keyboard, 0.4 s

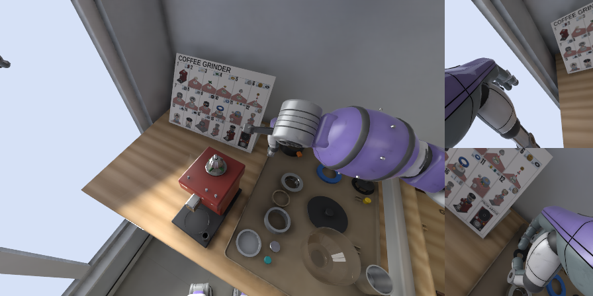R 146 406 329, 1 100 0, 29 0 96, 8, tips 18 31 107, 18 62 108, 6 45 62, -11 43 55. L -441 166 290, 0 100 9, -3 9 -100, 96, tips 15 12 123, 21 -106 124, 4 -106 125, -13 -107 122. Base. Head 1 51. Camera 580, 0 78 63, 100 0 0

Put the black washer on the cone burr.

R> a69 r36 s27 q16 x8
